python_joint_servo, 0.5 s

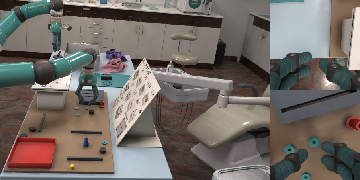R joints 118 23 -76 57 -86 91 -108, 573 54 53, 0 0 -100, 98 -21 0, 20, tips 0 -19 145, 12 18 146, -12 17 146. L joints 130 102 -77 113 -63 107 -51, 392 353 227, 0 0 -100, -7 -100 0, 11, tips 0 15 146, 12 -13 146, -12 -13 147. Torso joints 405. Base. Camera 571 -1431 720, 14 92 -37, 99 -11 10
right.servo_j([2.063, 0.396, -1.323, 1.003, -1.492, 1.596, -1.882])
right.gripper.move(0.020)
right.move_thumb(0.000, -0.019, 0.145)
right.move_index(0.012, 0.018, 0.146)
right.move_middle(-0.012, 0.017, 0.146)
left.servo_j([2.270, 1.785, -1.339, 1.965, -1.095, 1.865, -0.893])
left.gripper.move(0.011)
left.move_thumb(0.000, 0.015, 0.146)
left.move_index(0.012, -0.013, 0.146)
left.move_middle(-0.012, -0.013, 0.147)
torso.move(0.405)
base.move(0.000, 0.000, 0.000)

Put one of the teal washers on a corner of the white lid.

right.servo_j([2.088, 0.399, -1.313, 0.994, -1.479, 1.622, -1.886])
right.gripper.move(0.024)
right.move_thumb(0.000, -0.022, 0.145)
right.move_index(0.012, 0.020, 0.146)
right.move_middle(-0.012, 0.020, 0.146)
